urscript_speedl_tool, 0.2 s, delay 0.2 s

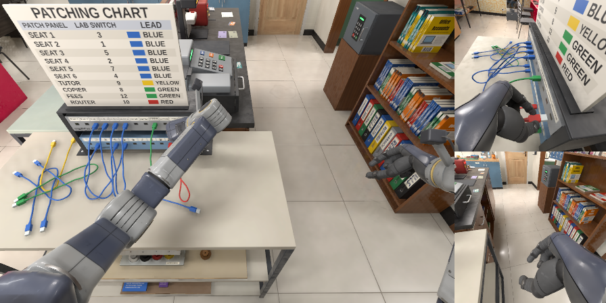R 370 436 345, -45 85 28, 53 0 85, 15, tips 15 25 124, 15 68 125, 6 43 74, -10 40 66, -22 39 59. L -153 499 563, -3 75 66, 98 -11 17, 3, tips 14 -32 125, 17 -56 126, 7 -46 62, -10 -44 56, -22 -42 51. Base. Head 0 47. Camera 1494, 0 73 68, 100 0 0

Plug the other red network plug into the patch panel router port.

speedl(in_tool([0.000, 0.000, 0.000, 0.00, 0.00, 0.00]), a=5) # right
rq_move(215) # right
set_thumb([0.000, 0.000, 0.000]) # right
set_index([0.000, 0.000, 0.000]) # right
set_middle([0.000, 0.000, 0.000]) # right
set_ring([0.000, 0.000, 0.000]) # right
set_little([0.000, 0.000, 0.000]) # right
speedl(in_tool([0.011, 0.002, 0.002, 0.05, -0.08, 0.03]), a=5) # left
rq_move(255) # left
set_thumb([0.000, 0.000, 0.000]) # left
set_index([0.000, 0.000, 0.000]) # left
set_middle([0.000, 0.000, 0.000]) # left
set_ring([0.000, 0.000, 0.000]) # left
set_little([0.000, 0.000, 0.000]) # left
set_base([0.000, 0.000, 0.00])
set_head([0.00, 0.00])
